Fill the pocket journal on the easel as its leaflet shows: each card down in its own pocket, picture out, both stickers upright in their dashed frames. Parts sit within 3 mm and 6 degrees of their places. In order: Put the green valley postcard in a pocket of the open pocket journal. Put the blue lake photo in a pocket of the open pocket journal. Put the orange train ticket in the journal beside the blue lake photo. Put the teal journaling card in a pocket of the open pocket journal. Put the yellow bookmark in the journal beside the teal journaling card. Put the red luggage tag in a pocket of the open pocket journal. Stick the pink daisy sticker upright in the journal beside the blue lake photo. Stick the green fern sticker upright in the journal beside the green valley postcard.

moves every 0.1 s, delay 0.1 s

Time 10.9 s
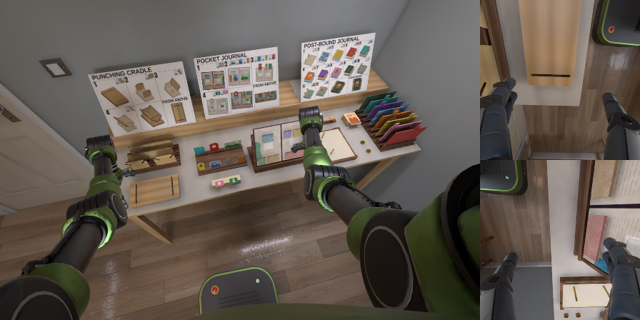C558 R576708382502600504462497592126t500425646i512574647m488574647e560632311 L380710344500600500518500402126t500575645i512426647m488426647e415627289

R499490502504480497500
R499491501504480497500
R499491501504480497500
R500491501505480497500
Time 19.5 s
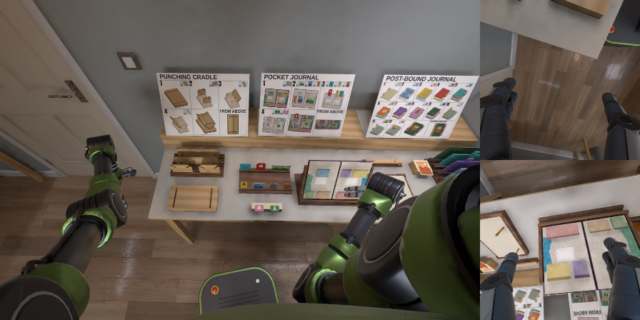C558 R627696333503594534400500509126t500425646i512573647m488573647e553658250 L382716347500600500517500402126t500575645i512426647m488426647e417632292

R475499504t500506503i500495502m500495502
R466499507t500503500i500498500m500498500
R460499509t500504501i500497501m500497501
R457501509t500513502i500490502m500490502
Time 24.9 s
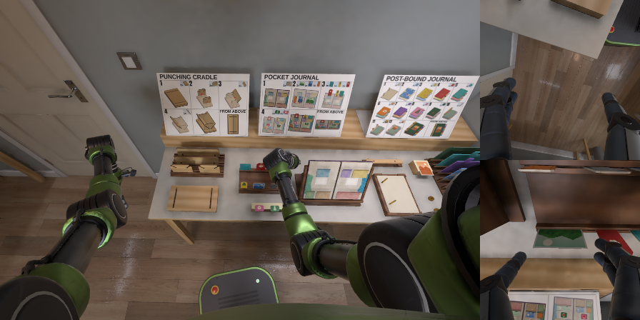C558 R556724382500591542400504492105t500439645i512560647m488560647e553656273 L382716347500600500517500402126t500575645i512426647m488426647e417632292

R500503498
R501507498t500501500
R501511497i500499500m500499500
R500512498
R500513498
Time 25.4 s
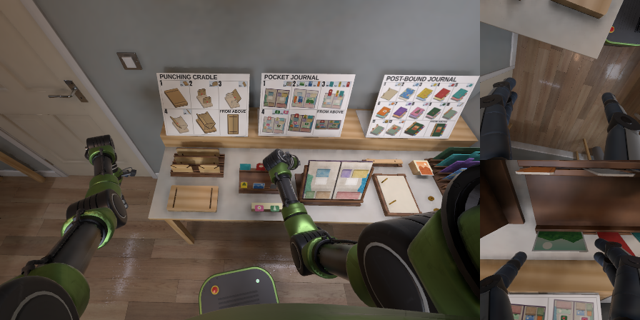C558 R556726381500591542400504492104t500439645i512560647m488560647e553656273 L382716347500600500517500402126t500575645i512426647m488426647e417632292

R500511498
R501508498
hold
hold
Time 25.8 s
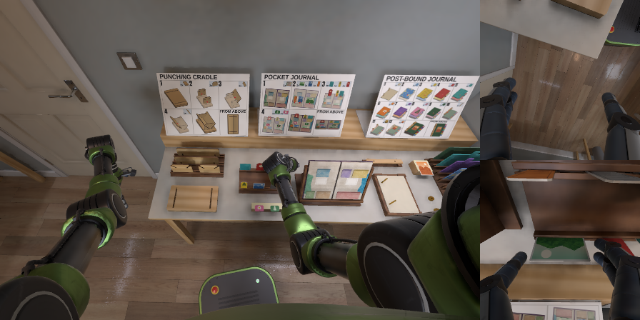C558 R556730381500591542400504492103t500440645i512560647m488560647e553656274 L382716347500600500517500402126t500575645i512426647m488426647e417632292

Rt500501500i500501500m500501500
Rt500505501i500498500m500498500
Rt500504500
Rt500505500i500496500m500496500
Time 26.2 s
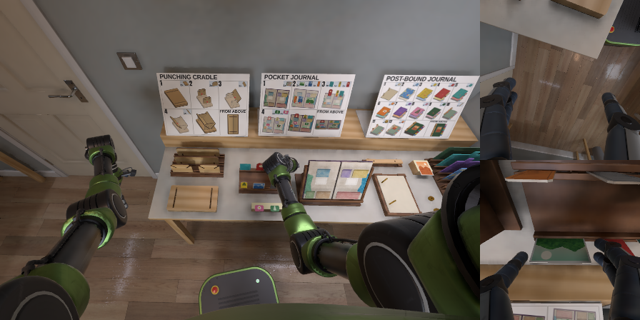C558 R556730381500591542400504492099t500443646i512559647m488559647e553656274 L382716347500600500517500402126t500575645i512426647m488426647e417632292

Ri500496500m500496500
Ri500496500m500496500
Rt500502500i500499500m500499500
Rt500506500i500497500m500497500
Rt500502500i500499500m500499500
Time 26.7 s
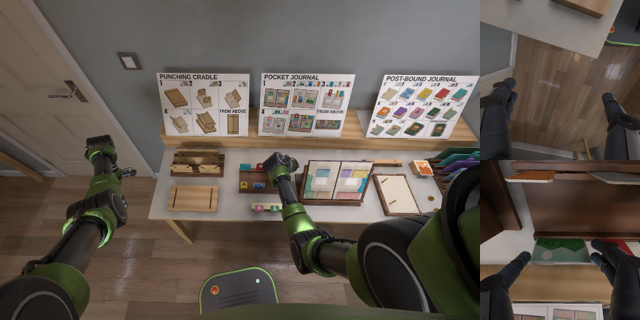C558 R556730381500591542400504492091t500447645i512555647m488555647e553656274 L382716347500600500517500402126t500575645i512426647m488426647e417632292

Rt500504500i500496500m500496500
Ri500498500
Ri500497500
Rm500496500
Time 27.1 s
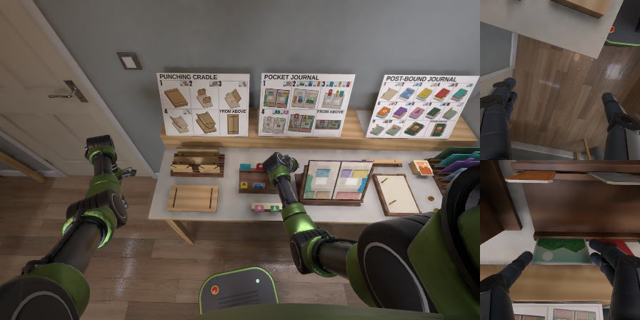C558 R556730381500591542400504492086t500449645i512551647m488554646e553656274 L382716347500600500517500402126t500575645i512426647m488426647e417632292

hold
Rt500501500m500497500
Ri500501500
Rm500498500
R500497499t500501500
R501494499
R501489499
R501484499
R500480499
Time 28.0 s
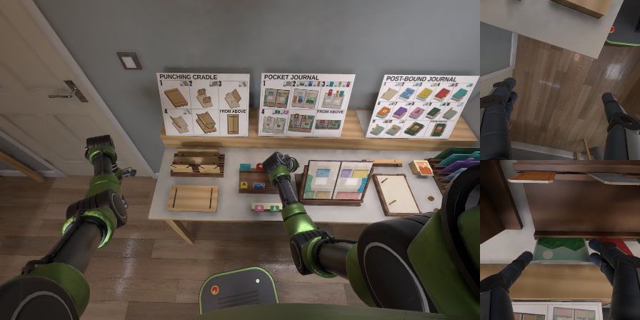C558 R556727381500591542400504492086t500449645i512551647m488553646e553656273 L382716347500600500517500402126t500575645i512426647m488426647e417632292

R500478498t500498500i500501500m500499500
R499477497t500496500i500502500m500501500
R498477496t500497500
R497477496
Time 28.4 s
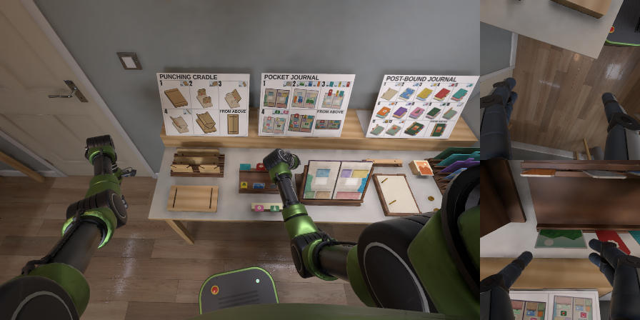C558 R555720381500591542400504492089t500446645i512553647m488553646e553656271 L382716347500600500517500402126t500575645i512426647m488426647e417632292

R497477496
R497477496
R497478497
R498480497
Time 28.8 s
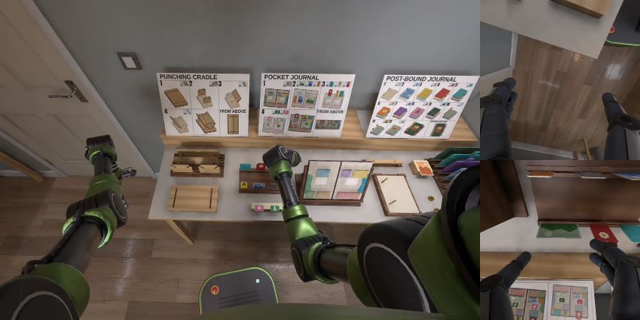C558 R554714380500591542400504492090t500446645i512553647m488553646e553656270 L382716347500600500517500402126t500575645i512426647m488426647e417632292

R498484497
R499488497
R499493498
hold
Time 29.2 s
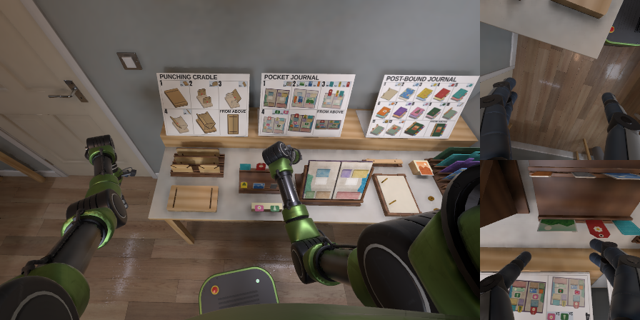C558 R553708379500591542400504492090t500446645i512553647m488553646e553657269 L382716347500600500517500402126t500575645i512426647m488426647e417632292

hold
hold
R498494497501501500500t500502500i500499500m500498500
R496488494502502500500t500506500i500496500m500495500
R491478489503503501500m500494500
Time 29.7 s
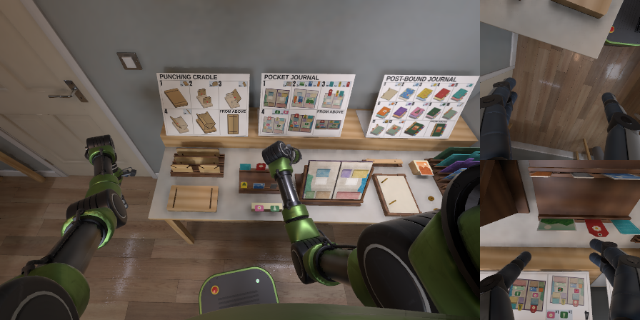C558 R553707379500590543400504493088t500447645i512553647m488552646e553657268 L382716347500600500517500402126t500575645i512426647m488426647e417632292

R488470485505504501500t500509500i500492500m500491500
R485464483506505501500t500511500i500488500m500488500
R484462481506506502500t500508500i500488500m500487500
R484462480506506502500t500512500i500488500m500488500
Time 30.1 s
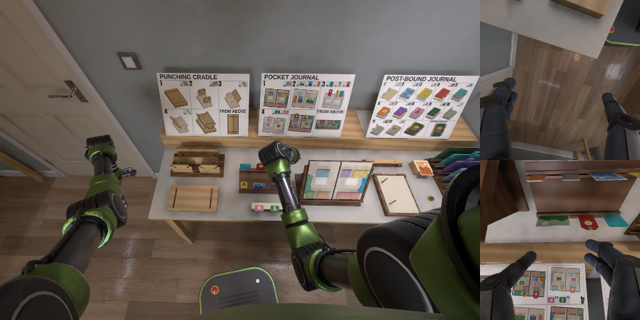C558 R549698374502588547400503498066t500459645i512542647m488541646e554657263 L382716347500600500517500402126t500575645i512426647m488426647e417632292

R484461480506506502500t500508500i500488500m500488500
R483461480506506501500t500512500i500488500m500489500
R483461482506505501500t500502500i500498500m500499500
R486468485505504501500t500506499i500496499m500497499
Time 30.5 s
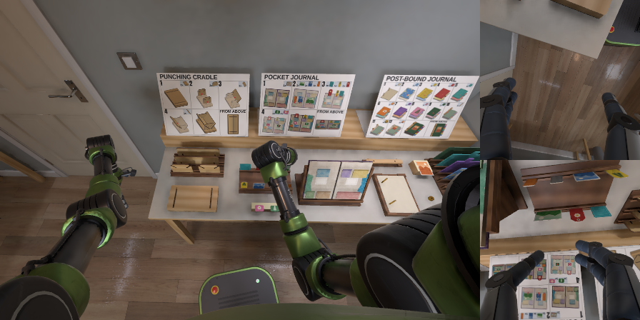C558 R542683368504584554400502505040t500471645i512528647m488527646e554658260 L382716347500600500517500402126t500575645i512426647m488426647e417632292

R489476489504503501500t500505500i500494500m500495500
R494485493i500495500m500496500
Rt500504500i500495500m500496500
Rt500501500i500499500m500499500
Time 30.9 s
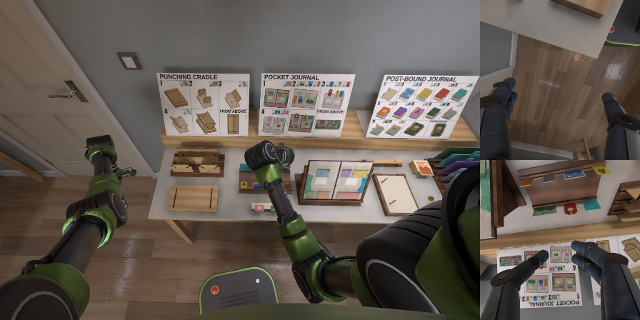C558 R540677365505582557400501508032t500475645i512524647m488524646e554658260 L382716347500600500517500402126t500575645i512426647m488426647e418632292

Rt500504499i500496499m500497500
Rt500501500i500499500m500500501
Rt500504499i500497499m500498499
Rt500501500i500499500m500499500
R499501500501500502500t500504499i500497499m500496499
R495503502502499504500t500500501i500500501m500500501
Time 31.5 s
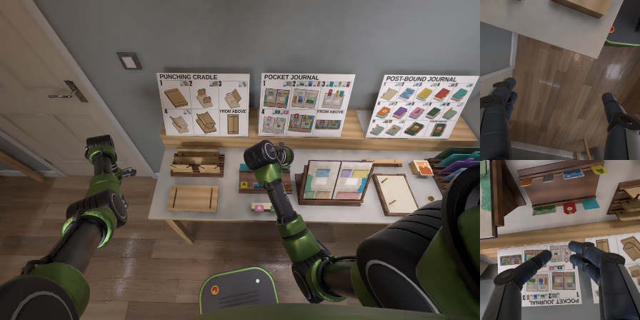C558 R539677365505582557400500508025t500479645i512521646m488521646e554658260 L382716347500600500517500402126t500575645i512426647m488426647e418632292

R490505504503497506500t500498501
R484507506504495509500
R479509508505494512500
R472510510506494516500
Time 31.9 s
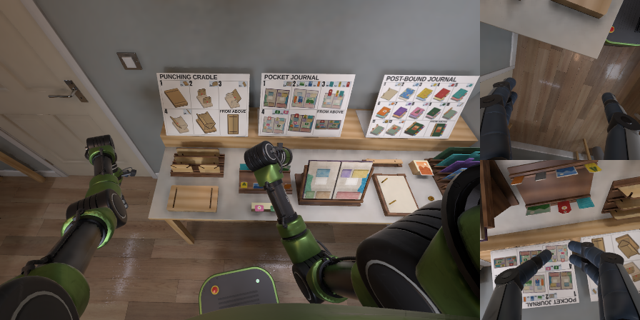C558 R535679367497580560400493504026t500478645i512521647m488521647e554658259 L382716347500600500517500402126t500575645i512426647m488426647e418632292

R466510510508493520500
R460510510509493525500
R456508508509494530500
R452505506509495535500
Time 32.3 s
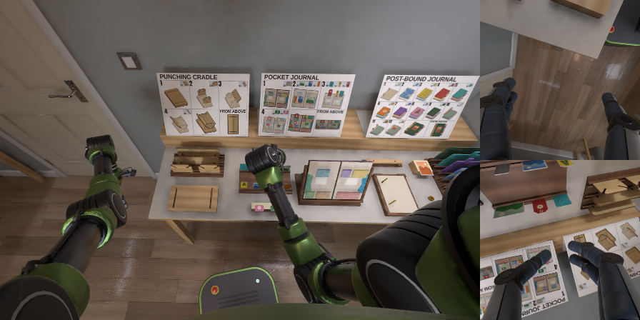C558 R523682371475572565404471496026t500478645i512521647m488521647e555658256 L382716347500600500517500402126t500575645i512426647m488426647e418632292

R449500504509497539500
R449493502509499544500
R451487501508502549500
R457479500506505554500
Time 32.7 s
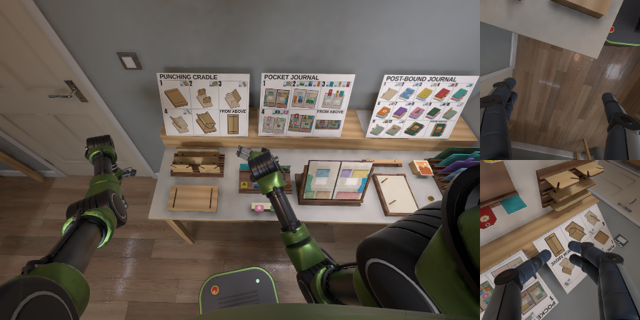C558 R506682373447547570426434488026t500478645i512521647m488521647e557658253 L382716347500600500517500402126t500575645i512426647m488426647e417632292

R465470500504508558500
R475462502503511562500
R487456505501514565500
R503455507499517568500
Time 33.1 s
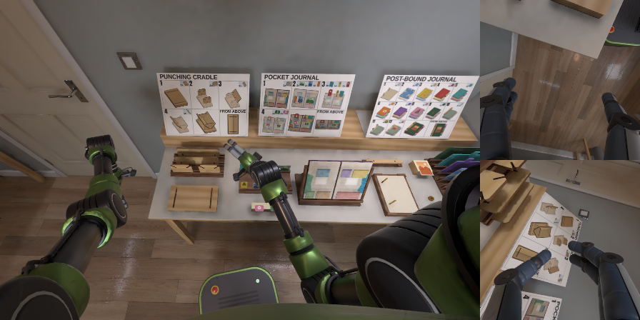C558 R493669374439498579488401489026t500478645i512521647m488521647e559658248 L382716347500600500517500402126t500575645i512426647m488426647e418632292

R521457510497520569500
R531452514499520569500
R535445518503520566500
R540442520507521564500
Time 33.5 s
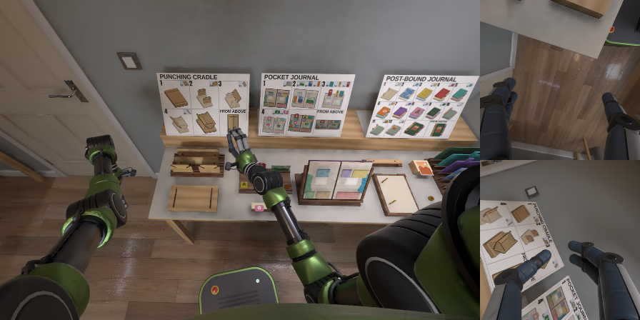C558 R500655378468467589550415486026t500478645i512521647m488521647e560657247 L382716347500600500517500402126t500575645i512426647m488426647e417632292

R547449520507523561500
R555465518504525560500
R559483514500526558500
R559502509497528556500
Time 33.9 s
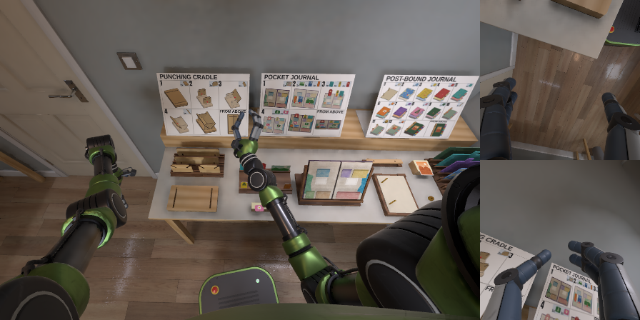C558 R516640385519456588587466464026t500478645i512521647m488521647e557658252 L382716347500600500517500402126t500575645i512426647m488426647e417632292

R556521503493528553500
R549536498489528550500
R539547492486528546500
R534549489484528542500
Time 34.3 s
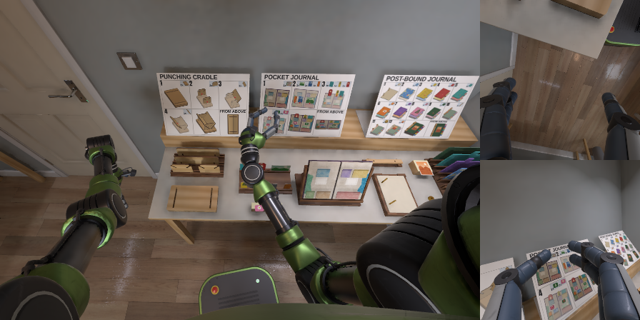C558 R536649386566493575574516435026t500478645i512521647m488521647e555658257 L382716347500600500517500402126t500575645i512426647m488426647e418632292

R532544488484529537500
R530537487484530533500
R525533485483529529500
R518530483483526526500
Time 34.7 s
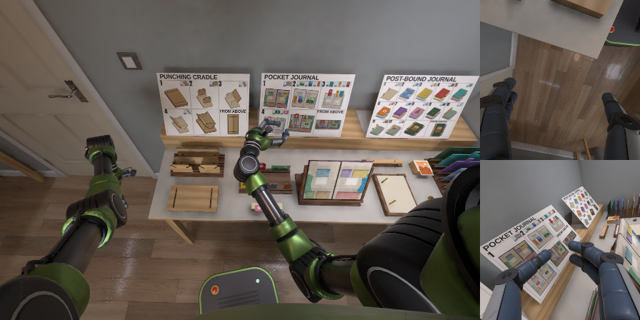C558 R546662382580530551545526415026t500478645i512521647m488521647e551657264 L382716347500600500517500402126t500575645i512426647m488426647e418632292

R510527482483523523500
R504523481484520520500
R500519481485517518500
R497515482486514515500
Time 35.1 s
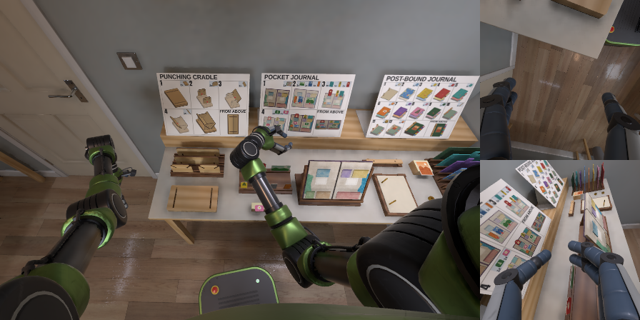C558 R549672376579557523516517403026t500478645i512521647m488521647e548656271 L382716347500600500517500402126t500575645i512426647m488426647e418632292

R496512484487512513500
R495508486489509511500
R496506489492507509500
R497503492494505506500
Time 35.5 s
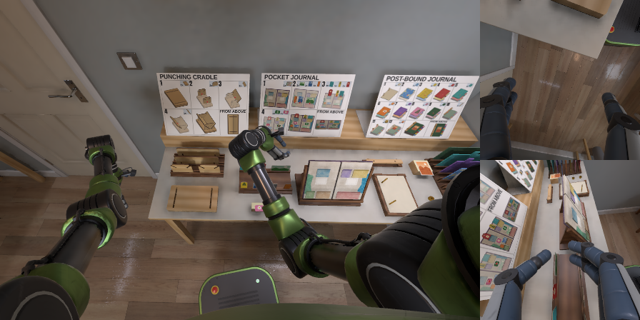C558 R547677370571571503500503400026t500478645i512521647m488521647e546655275 L382716347500600500517500402126t500575645i512426647m488426647e418632292

R498501495
hold
R500500498
hold
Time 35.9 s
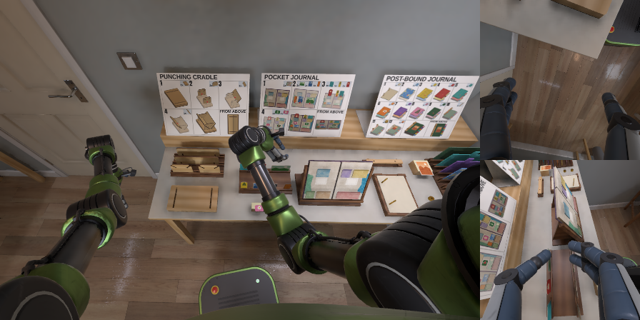C558 R546677369569573499498500400026t500478645i512521647m488521647e545655276 L382716347500600500517500402126t500575645i512426647m488426647e418632292

hold
R503507502
R504515506t500501500m500499500
R506525510
R508533514i500499500
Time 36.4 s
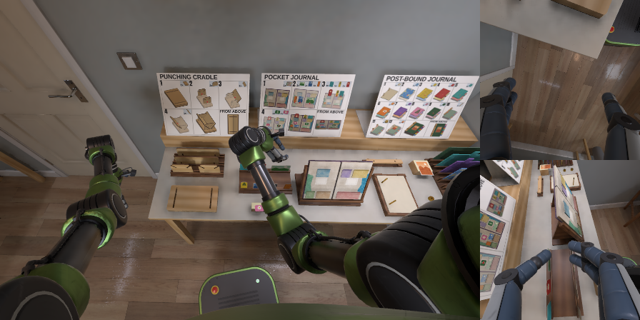C558 R547680370569573498498500400026t500478645i512521647m488521647e545654277 L382716347500600500517500402126t500575645i512426647m488426647e418632292

R510539517m500499500
R510543519
R510545518t500501500i500499500m500499500
R509546517
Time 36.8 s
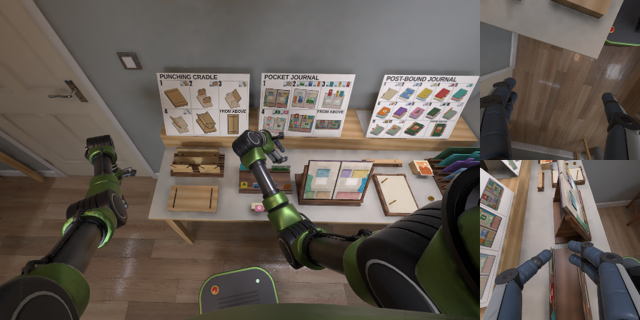C558 R549693376569572498497500400024t500479645i512520647m488520647e545653280 L382716347500600500517500402126t500575645i512426647m488426647e418632292

R510546515t500504499i500496499m500497499
R510547513t500501500i500499500m500499500
R509545511m500499500
R507543508
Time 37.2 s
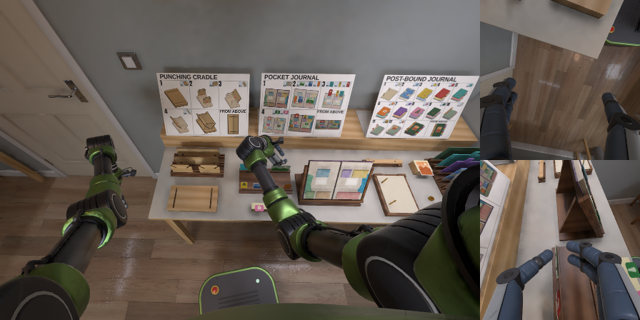C558 R552708381569572498497500400020t500481645i512518647m488518646e544651286 L382716347500600500517500402126t500575645i512426647m488426647e418632291

R505536506
R504529503
R503518501
hold
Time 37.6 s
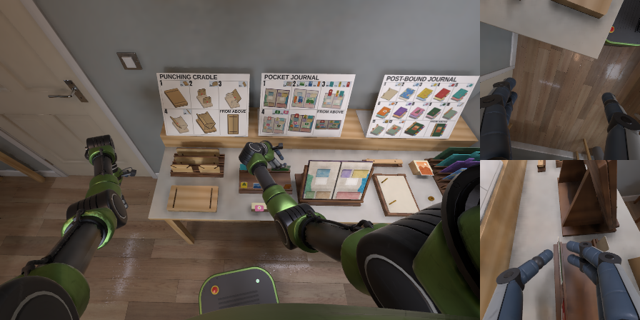C558 R554721383569572498498500400021t500481645i512518647m488518647e543649290 L382716347500600500517500402126t500575645i512426647m488426647e418632291

hold
R501500499500500501500
hold
hold
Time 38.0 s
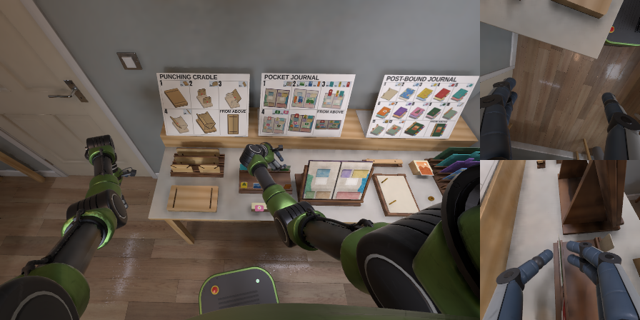C558 R554722383568573498498500400021t500481645i512518647m488518647e543649290 L382716347500600500517500402126t500575645i512426647m488426647e418632291

hold
R501502500t500502499i500498499m500498499
R501506499t500505499i500495499m500496499
R501511499t500501500i500499500m500499500
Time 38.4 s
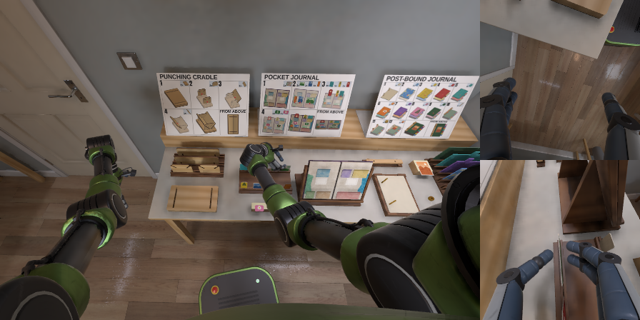C558 R554723383568573498498500400017t500482645i512516646m488517646e543649291 L382716347500600500517500402126t500575645i512426647m488426647e418632291

R501514499t500503499i500497499m500498499
R501516500t500499500i500501500m500501500
R501517500t500503500i500498500m500498500
R501515500t500498501i500501501m500502501
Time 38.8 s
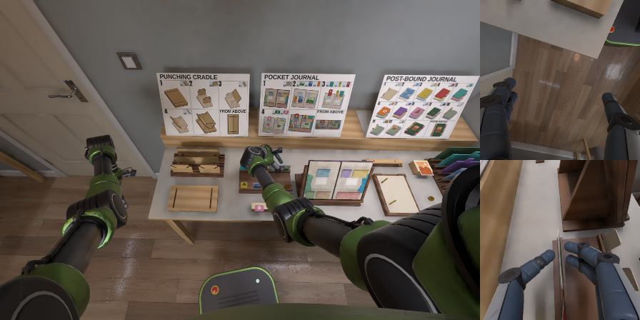C558 R554728384568573498498500400013t500485645i512515646m488515646e542648294 L382716347500600500517500402126t500575645i512426647m488426647e418632291

R501511500t500502500i500498500m500499500
R501507499t500500501i500499501m500498501
Rt500502500i500499500m500499500
Rt500500501m500499500
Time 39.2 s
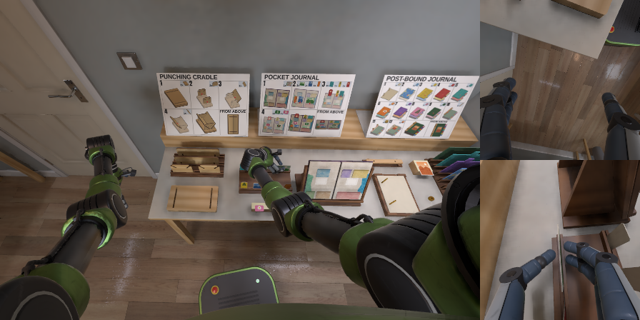C558 R554731384568573498498500400012t500485645i512514647m488515647e541646296 L382716347500600500517500402126t500575645i512426647m488426647e418632291

hold
Rt500504500i500496500m500496500
Rt500506500i500495500
Rt500506500m500496500
Rt500505500i500495500m500495500
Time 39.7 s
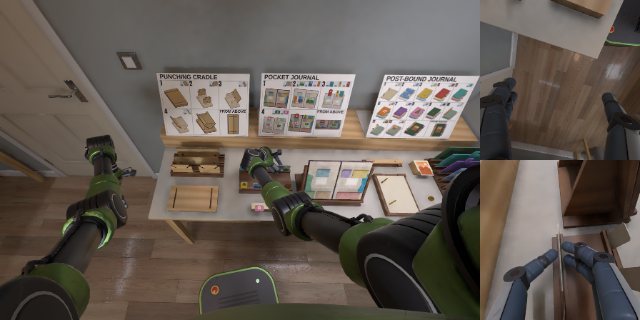C558 R554731384568573498498500400003t500490646i512510646m488511646e541646296 L382716347500600500517500402126t500575645i512426647m488426647e418632291

Rt500505500i500495500
Ri500495500m500495500
Rt500502499i500499499m500499500
Rt500505497i500497498m500497498
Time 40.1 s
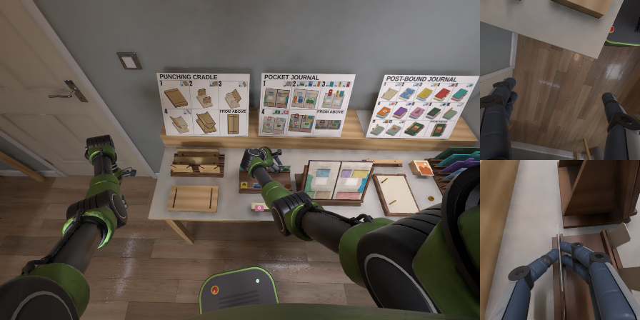C558 R554731384568573498498500400000t500492646i512507647m488508647e541646296 L382716347500600500517500402126t500575645i512426647m488426647e418632291

Rt500508495i500494497m500495497
Rt500509495i500493497m500494497
Rt500508496
Rt500508497i500493497
hold
R501497499
R501492499
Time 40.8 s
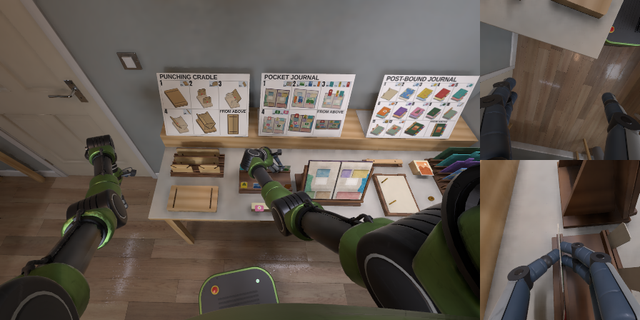C558 R554731384568573498498500400000t500493645i512507646m488507646e541646296 L382716347500600500517500402126t500575645i512426647m488426647e418632291

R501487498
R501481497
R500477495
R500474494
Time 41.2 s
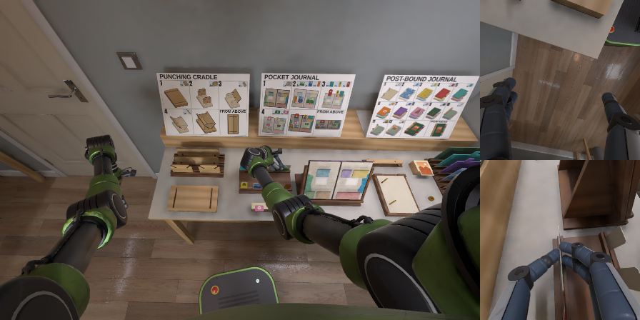C558 R554726383568573498498500400000t500494645i512506646m488508646e543648292 L382716347500600500517500402126t500575645i512426647m488426647e418632291

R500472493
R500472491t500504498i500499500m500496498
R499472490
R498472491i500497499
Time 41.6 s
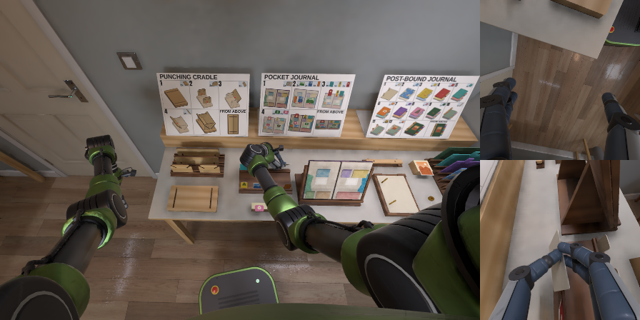C558 R554718381568573499498500400000t500495645i512506646m488507646e544651286 L382716347500600500517500402126t500575645i512426647m488426647e418632292

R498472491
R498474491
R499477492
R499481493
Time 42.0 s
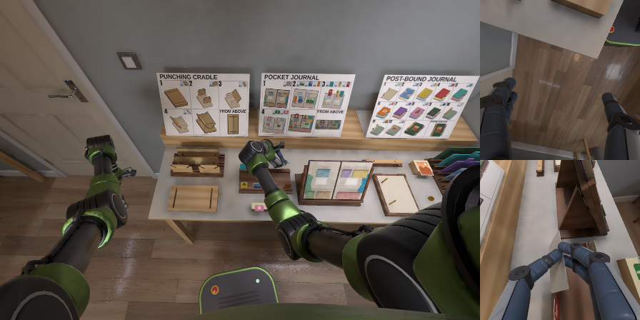C558 R553709379568573499498500400000t500495645i512506646m488507646e546653282 L382716347500600500517500402126t500575645i512426647m488426647e418632292

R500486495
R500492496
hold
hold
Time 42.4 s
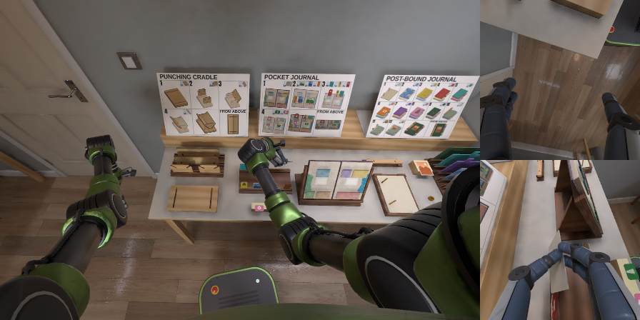C558 R552705377568573498498500400000t500495645i512506646m488507646e546653280 L382716347500600500517500402126t500575645i512426647m488426647e418632292

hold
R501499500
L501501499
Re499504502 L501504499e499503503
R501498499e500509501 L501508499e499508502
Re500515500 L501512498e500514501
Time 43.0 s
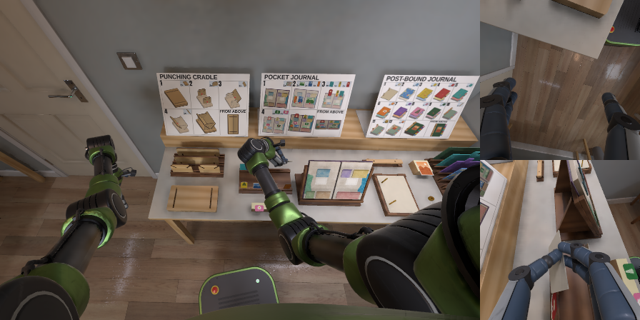C558 R552705378568573498498500400000t500495645i512506646m488507646e546655280 L382717347500600500517500402126t500575645i512426647m488426647e418633292

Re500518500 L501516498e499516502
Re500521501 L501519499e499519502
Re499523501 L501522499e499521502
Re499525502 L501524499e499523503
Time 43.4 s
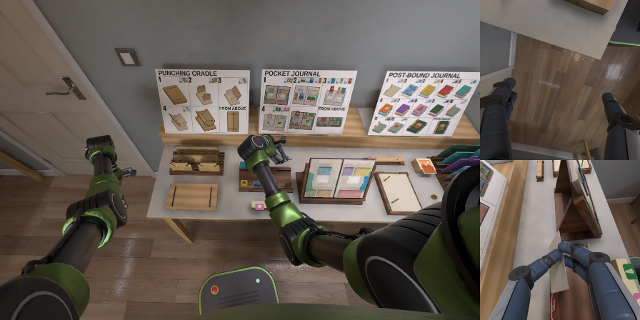C558 R552700378568573499498500400000t500495645i512506646m488507646e546656280 L382719347500600500518500402126t500575645i512426647m488426647e417635291

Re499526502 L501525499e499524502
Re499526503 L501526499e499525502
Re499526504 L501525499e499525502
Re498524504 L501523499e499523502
